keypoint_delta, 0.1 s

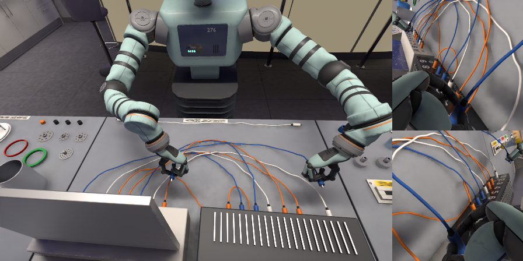R -100 519 273, -23 90 -36, 97 20 -11, 4, tips 15 27 91, 15 49 92, 6 38 53. L 312 519 242, 15 89 -42, 98 -18 -3, 3, tips 15 -27 90, 16 -49 91, 6 -37 53. Base. Camera 634, -4 75 65, 100 6 0

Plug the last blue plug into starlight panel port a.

R500518501504500499496498500t500504498i501495498m500500500 L500518501496501500505499499t500495498i501505497m500500500 B500500500
